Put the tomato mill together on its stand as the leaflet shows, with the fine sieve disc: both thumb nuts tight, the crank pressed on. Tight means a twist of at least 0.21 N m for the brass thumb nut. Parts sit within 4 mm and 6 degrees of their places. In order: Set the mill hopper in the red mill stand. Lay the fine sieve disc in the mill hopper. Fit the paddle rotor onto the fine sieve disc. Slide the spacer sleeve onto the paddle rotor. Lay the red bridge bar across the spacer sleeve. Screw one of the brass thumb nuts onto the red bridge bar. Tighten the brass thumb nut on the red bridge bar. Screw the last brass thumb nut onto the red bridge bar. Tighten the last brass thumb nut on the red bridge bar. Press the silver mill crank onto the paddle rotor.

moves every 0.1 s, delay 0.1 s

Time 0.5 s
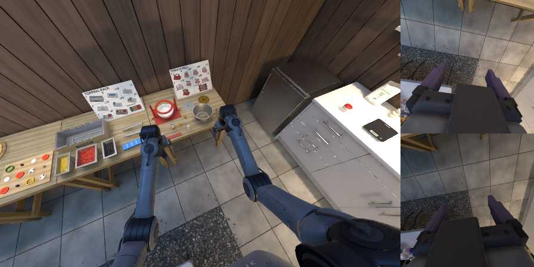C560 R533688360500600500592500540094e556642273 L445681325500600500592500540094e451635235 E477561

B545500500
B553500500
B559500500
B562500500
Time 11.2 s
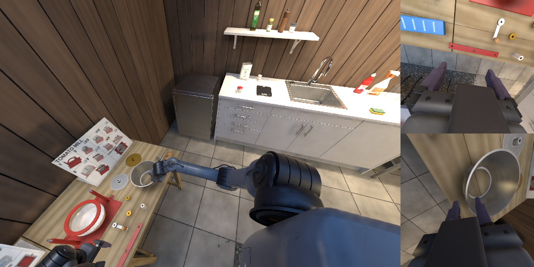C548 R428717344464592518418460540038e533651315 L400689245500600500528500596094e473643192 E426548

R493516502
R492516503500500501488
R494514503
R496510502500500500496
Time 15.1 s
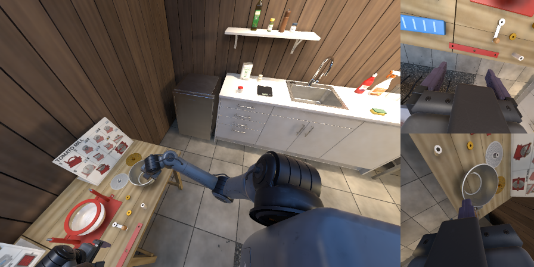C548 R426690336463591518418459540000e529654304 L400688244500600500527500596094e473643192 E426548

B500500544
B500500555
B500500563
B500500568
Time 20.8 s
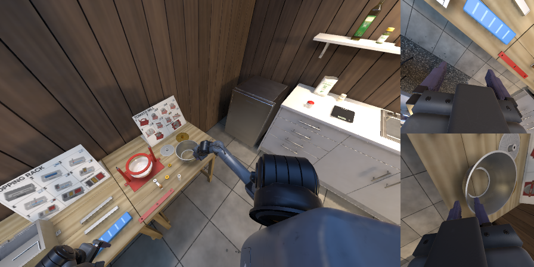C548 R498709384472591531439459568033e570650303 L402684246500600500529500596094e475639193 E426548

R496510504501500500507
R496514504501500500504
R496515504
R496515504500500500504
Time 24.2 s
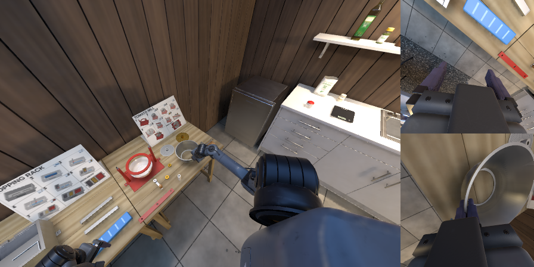C548 R493724389472591531439459568007e567649311 L402684246500600500529500596094e475639193 E426548

R499496501
R500495502
R500495502e500501496
R500496501
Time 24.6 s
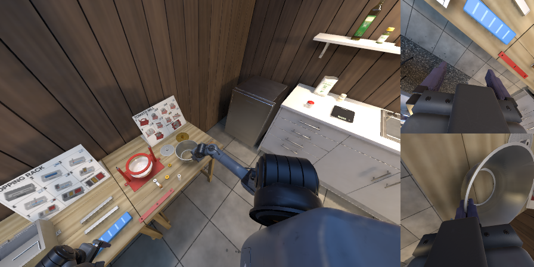C548 R494723389473591530439459568007e567649311 L402684246500600500529500596094e475639193 E426548

R499496500
R500496501
R500497501
R500498500501500501500
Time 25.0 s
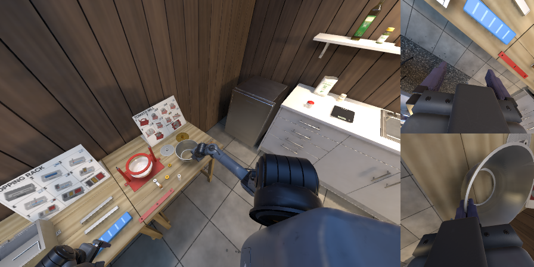C548 R493722389473591530439459568007e566649310 L402684246500600500529500596094e475639193 E426548

hold
hold
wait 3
R500498501
R500498502
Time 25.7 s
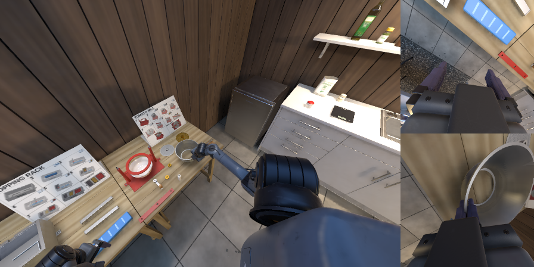C548 R493722389473591531439459568007e567649310 L402684246500600500529500596094e475639193 E426548

hold
hold
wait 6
R500497500
R500495500
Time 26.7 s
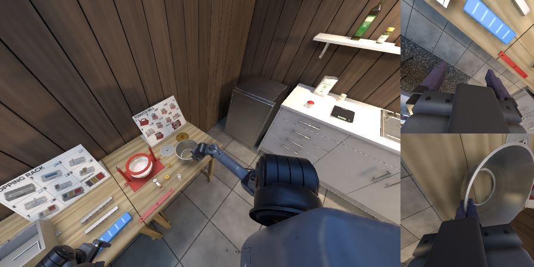C548 R494721389473591531439459568007e566649310 L402684246500600500529500596094e475639193 E426548

R499493500
R499492500
R499489500
R499487500
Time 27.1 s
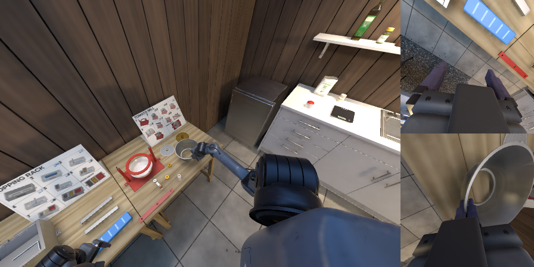C548 R493719389473591531439459568007e567649309 L402684246500600500529500596094e475639193 E426548

R498485499
R497484498
R497483497
R496484497
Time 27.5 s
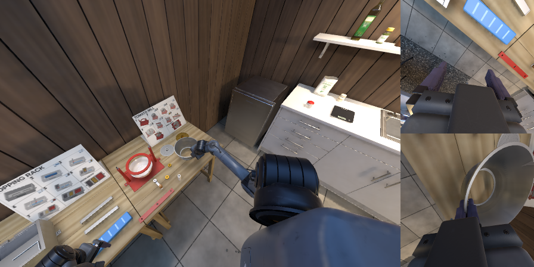C548 R493712388473591531439459568007e567650308 L402684246500600500529500596094e475639193 E426548

R495485497
R496487497
R497489498
R497491498
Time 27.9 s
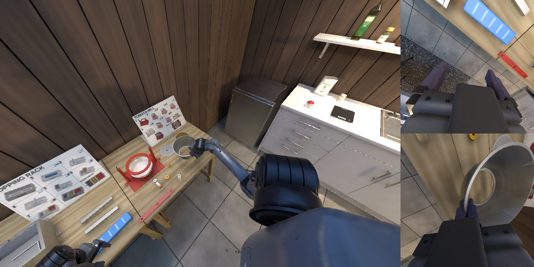C548 R491706387473591531439459568007e565650307 L402684246500600500529500596094e475639193 E426548

R497494498
R498495498
hold
hold
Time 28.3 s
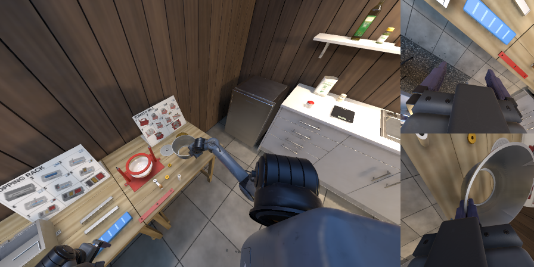C548 R490704386473591531439459568007e564651306 L402684246500600500529500596094e475639193 E426548

hold
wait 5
R499496499
R498493498
R496490497e493502494
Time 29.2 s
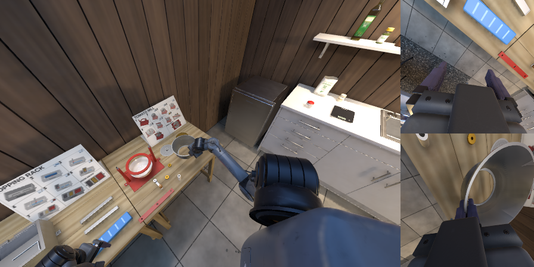C548 R490703385473591531439459568007e564651306 L402684246500600500529500596094e475639193 E426548

R494487495
R491484492
R490483490
R486482487
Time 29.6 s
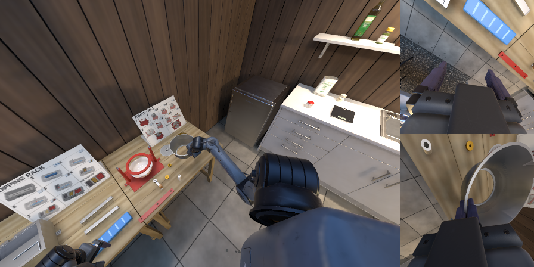C548 R487698382473591531439459568007e560652303 L402684246500600500529500596094e475639193 E426548

R483481484
R481483482
R480486482
R480488481
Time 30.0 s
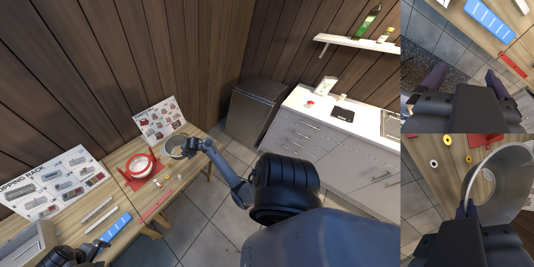C548 R479690375473591531439459568007e553654299 L402684246500600500529500596094e475639193 E426548

R479489480
R479492479
R479494480
R479496480
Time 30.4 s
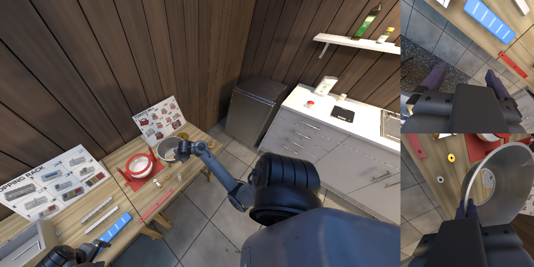C548 R470687366473591531439459568007e550654297 L402684246500600500529500596094e475639193 E426548

R478496479
R478497479
R477499480
R477499480
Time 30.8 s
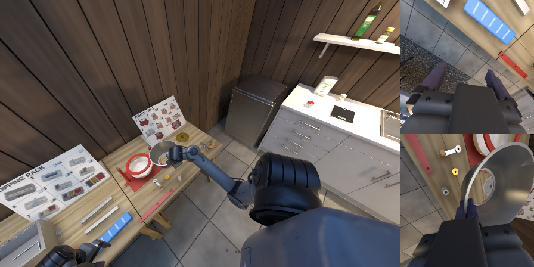C548 R460686356473591531439459568007e550654300 L402684246500600500529500596094e475639193 E426548

R477498481
R476499482
R475499483
R474499485
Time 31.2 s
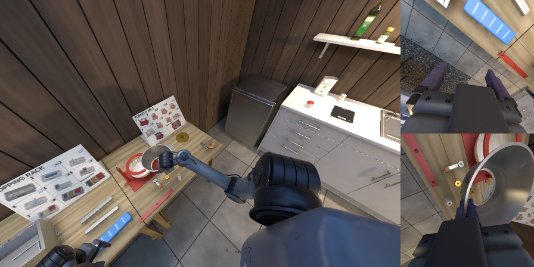C548 R450686348473591531439459568007e547652304 L402684246500600500529500596094e475639193 E426548

R473499487
R472499489
R471499492
R471500498
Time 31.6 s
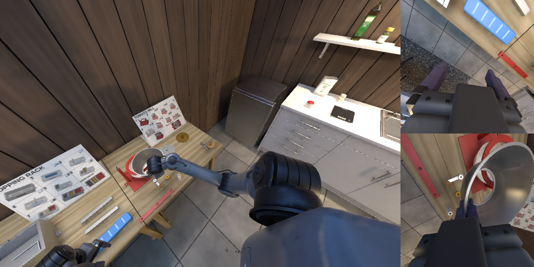C548 R437686342473591531439459568007e539650309 L402684246500600500529500596094e475639193 E426548

R471500503
R472500509
R474500514
R476500518
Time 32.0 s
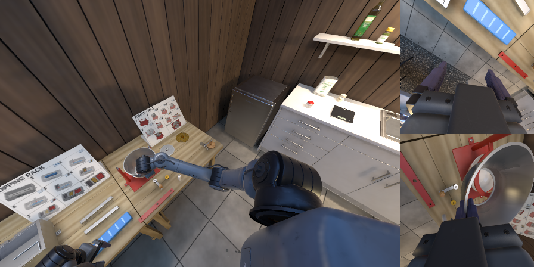C548 R425687345473591531439459568007e528646314 L402684246500600500529500596094e475639193 E426548

R477501518
R479501516
R482502514
R485502512
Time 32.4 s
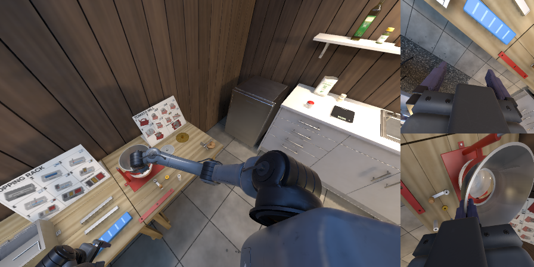C548 R415688352473591531439459568007e518640319 L402684246500600500529500596094e475639193 E426548

R488502510
R491502507
R494502505
R497500503
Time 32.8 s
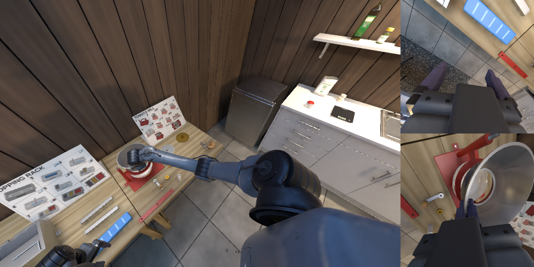C548 R410690356473591531439459568007e512636321 L402684246500600500529500596094e475639193 E426548

R499499501501500501500
hold
hold
hold
hold
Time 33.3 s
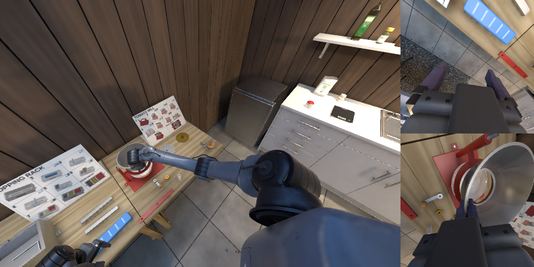C548 R410690356472591531439459568007e512635321 L402684246500600500529500596094e475639193 E426548

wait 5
R499500501
R499502500
R500503500
R500504500
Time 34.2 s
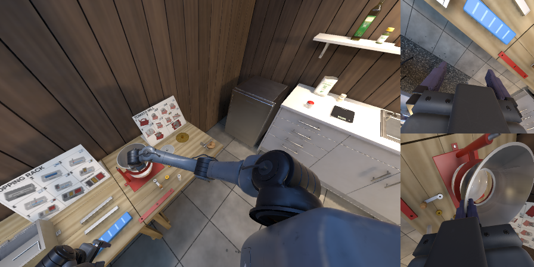C548 R410691356472591531439459568007e512635321 L402684246500600500529500596094e475639193 E426548

R500506501
R500507501
R500508500
R500509500
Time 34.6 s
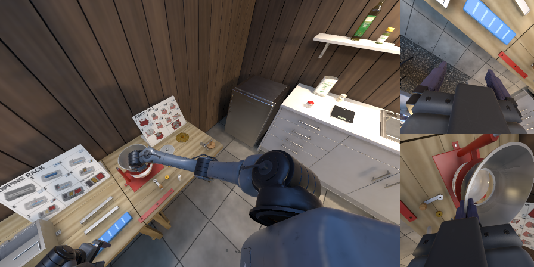C548 R410695356472591531439459568007e512635321 L402684246500600500529500596094e475639193 E426548

R500510500
R501512500
R502513500
R502514501
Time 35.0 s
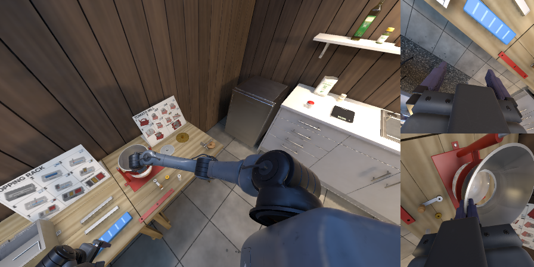C548 R409697356471590533439456566007e512635322 L402684246500600500529500596094e475639193 E426548

R503513503
R503510504
hold
hold
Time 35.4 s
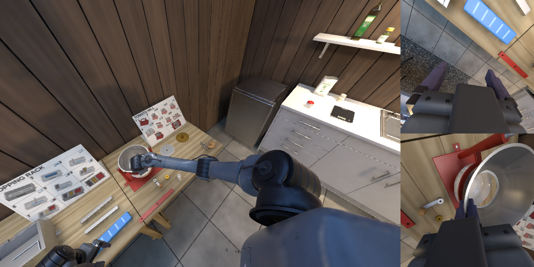C548 R409699355469589533440454566008e513635322 L402684246500600500529500596094e475639193 E426548

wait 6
R502504506
R502502506
R502498506
R502495505498501498500
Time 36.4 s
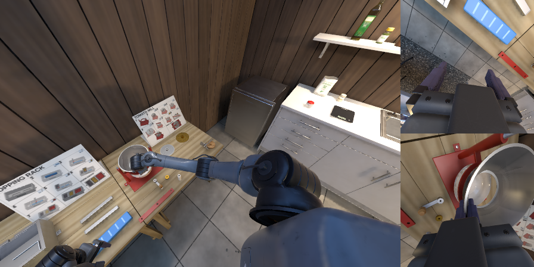C548 R409698355469589532440455566008e513635322 L402684246500600500529500596094e475639193 E426548

R503494503497501498500
R502493502498501499500
R501492500498500501500
R501491500498499502500
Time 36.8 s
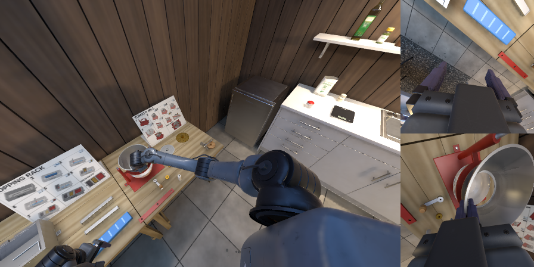C548 R409695356469591529439458568007e512635321 L402684246500600500529500596094e475639193 E426548

R500493500499499502500
R499496500500499502500
hold
hold
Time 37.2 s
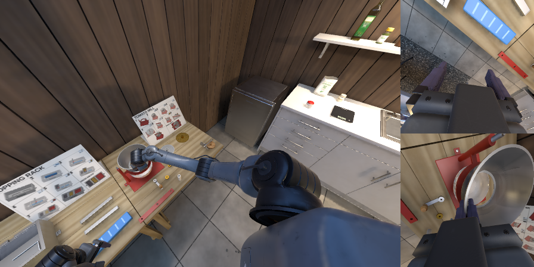C548 R409693356467591526439459568007e513636321 L402684246500600500529500596094e475639193 E426548

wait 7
R500500500
R500501500
R500502500
R500502500
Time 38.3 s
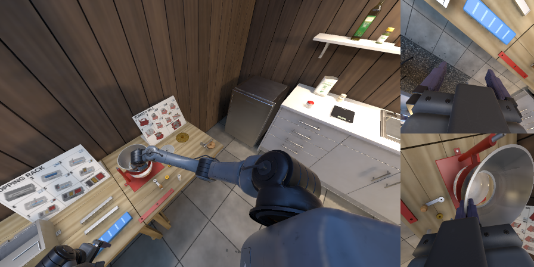C548 R409694356467591526439459568007e513636321 L402684246500600500529500596094e475639193 E426548

R500501500
R500501501
R499501501
hold
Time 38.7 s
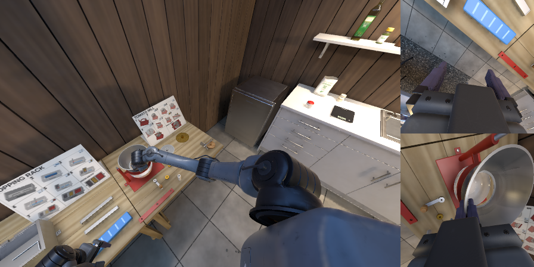C548 R410695356467591526439459568007e514636321 L402684246500600500529500596094e475639193 E426548

R500500500500500501500
hold
hold
hold
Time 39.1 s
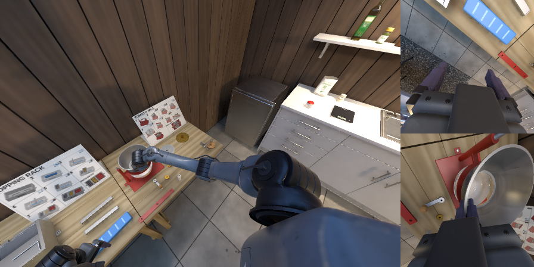C548 R410695356467591526439459568007e514636321 L402684246500600500529500596094e475639193 E426548

hold
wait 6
R500501500
R500503499
R500505500
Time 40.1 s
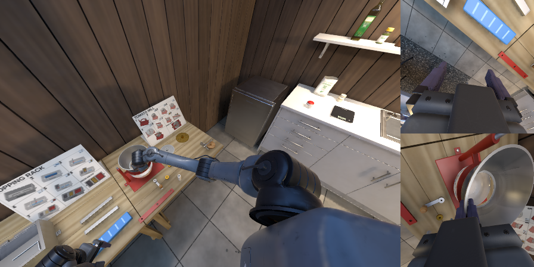C548 R409696356467591526439458568007e514636321 L402684246500600500529500596094e475639193 E426548

R500506500
R500505500
R500504500
R500504500
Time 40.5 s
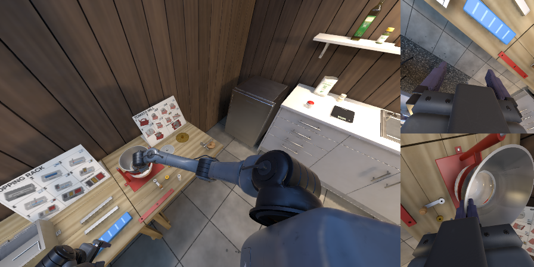C548 R410698356467591526439458568007e513636321 L402684246500600500529500596094e475639193 E426548

R500504500
R500503500
hold
hold
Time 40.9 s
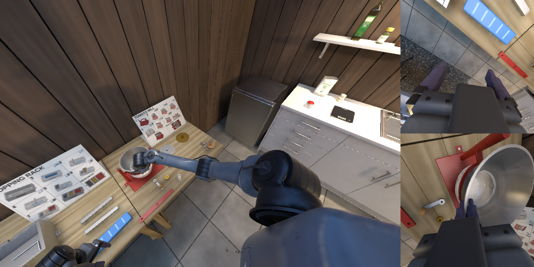C548 R410700356467591526439458568007e513636321 L402684246500600500529500596094e475639193 E426548

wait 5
R499500500
R499501500
hold
R500499500
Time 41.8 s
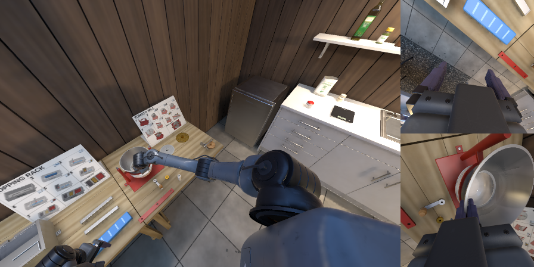C548 R409701356467591526439459568007e513636321 L402684246500600500529500596094e475639193 E426548

hold
hold
R500500500500500500523
hold
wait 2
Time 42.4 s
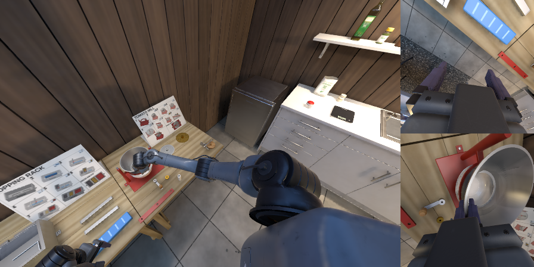C548 R409701356467591526439459568017e513636321 L402684246500600500529500596094e475639193 E426548

hold
hold
hold
hold
R502495499
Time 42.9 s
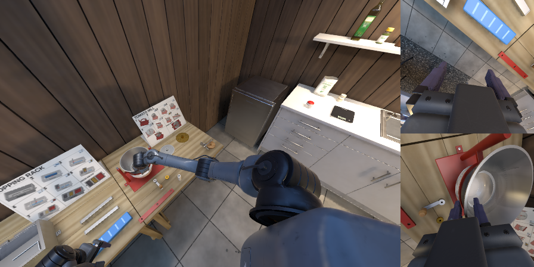C548 R409701356467591526439459568030e513636321 L402684246500600500529500596094e475639193 E426548

R504488497
R507481495
R510476494500502500505
R513471494500505499500
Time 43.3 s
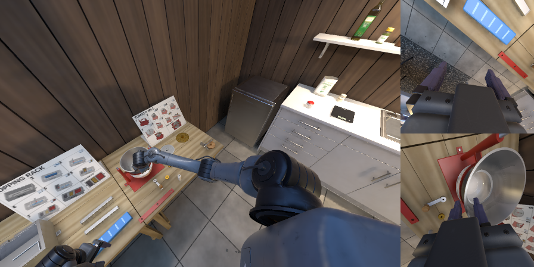C548 R412694354467591526440458568030e516637321 L402684246500600500529500596094e475639193 E426548

R516467496500507498500
R517470500501511498500
R518478504501515498503
R515486507500516498500
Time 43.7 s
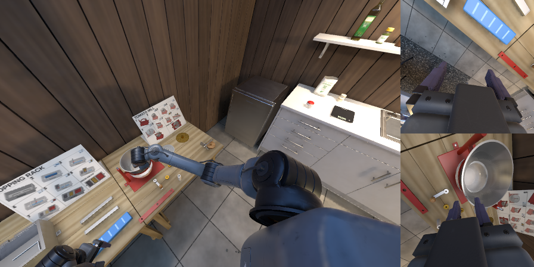C548 R419681353473591531449459575035e519641317 L402684246500600500529500596094e475639193 E426548

R513492509500515498500
R513495512499515498500
R514497514497516499500
R514498515496515499500
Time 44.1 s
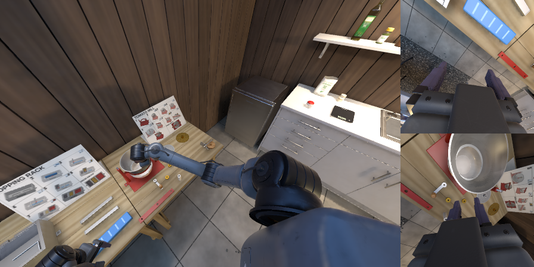C548 R425678358483592535467461586033e520641317 L402684246500600500529500596094e475639193 E426548

R513499516495515499503
R513499516495515500500
R513499516495514500504
R513500516494514500500
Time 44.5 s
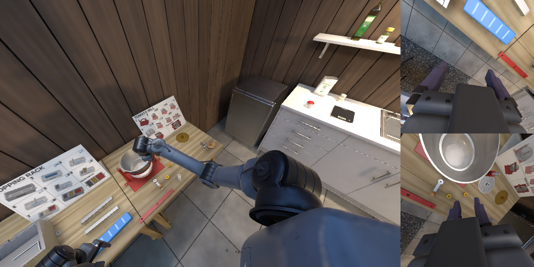C548 R431677365491595531488468594037e519641316 L402684246500600500529500596094e475639193 E426548

R512500516494515500500
R512500516494514500500
R513500517494514500500
R513500517494514500500
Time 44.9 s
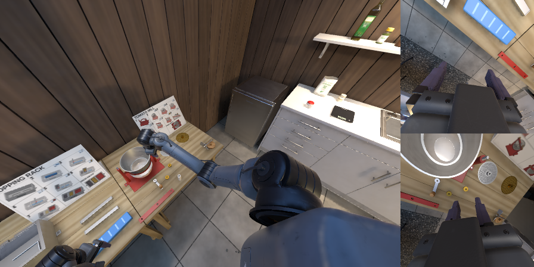C548 R437677372497597523510478597037e516640316 L402684246500600500529500596094e475639193 E426548

R512501517494514500506
R512501517493514501500
R511500516494513501500
R507500509497508500500
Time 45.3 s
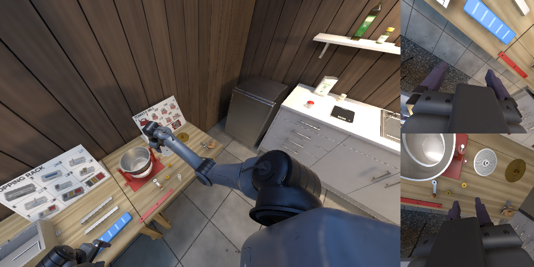C548 R442677379499599513531488594037e514638318 L402684246500600500529500596094e475639193 E426548

R503500503499503500506
hold
R503500505498504500497
R508500513495510500500
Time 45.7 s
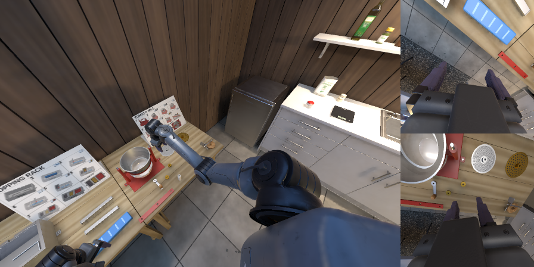C548 R444678381500599510536490593040e513637319 L402684246500600500529500596094e475639193 E426548

R508499512496509500500e494492508
R503500505
hold
R502501502499502500500
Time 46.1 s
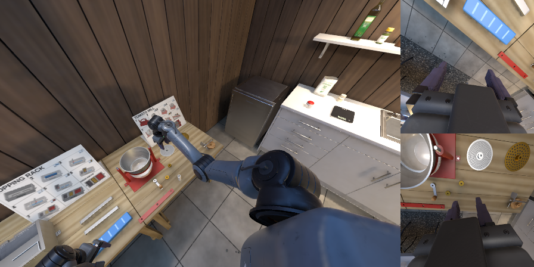C548 R446677385501600506545494589040e511634322 L402684246500600500529500596094e475639193 E426548

R506500508497506501504
R507500510496508501500e496492507
R506500508497506500500
R504499505498504500500
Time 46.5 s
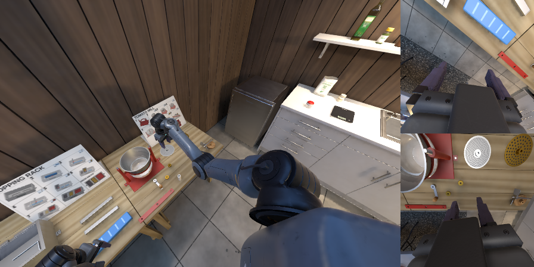C548 R449678388500600501553499585044e510633324 L402684246500600500529500596094e475639193 E426548

R502500502
hold
hold
R499500500500500500503
hold
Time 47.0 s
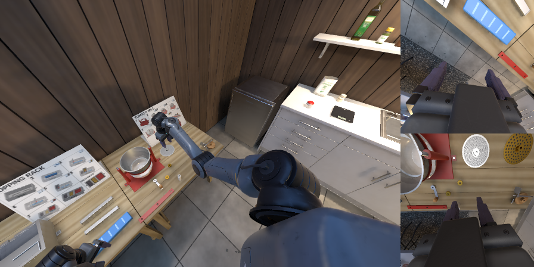C548 R449678389500600500555500584044e510632325 L402684246500600500529500596094e475639193 E426548

hold
R501500500500500500497
R502500500 B500500501
R502500501 B500500502
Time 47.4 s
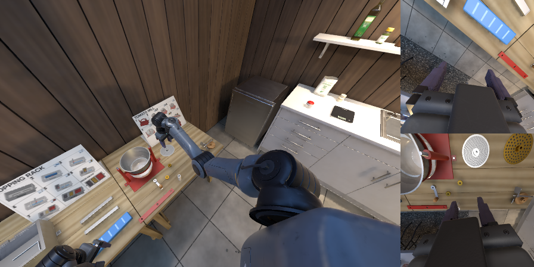C548 R449678389500600500555500584047e510631325 L402684246500600500529500596094e475639193 E426548

hold
R500500501500500500505
R500500500
hold
hold
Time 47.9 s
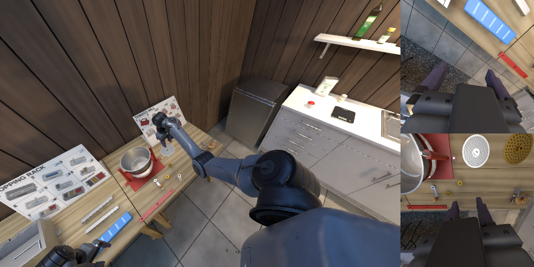C548 R450678389500600500555500584042e510632325 L402684246500600500529500596094e475639193 E426548

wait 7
B500500501
B500500510
B500500525
B500500540
B500500552
